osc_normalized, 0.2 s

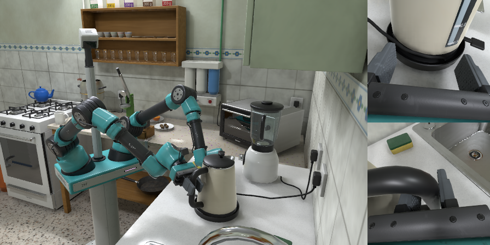R 892 -9 147, 94 -9 -33, -7 -99 8, 28. L 810 190 50, 68 -70 -22, -72 -70 -1, 94. Camera 1522 -588 667, -73 61 -31, 64 77 1

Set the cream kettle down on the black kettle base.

[0.000, -0.005, 0.000, 0.000, 0.000, -0.001, -0.11, 0.001, -0.005, 0.000, 0.000, 0.000, -0.001, -0.99]
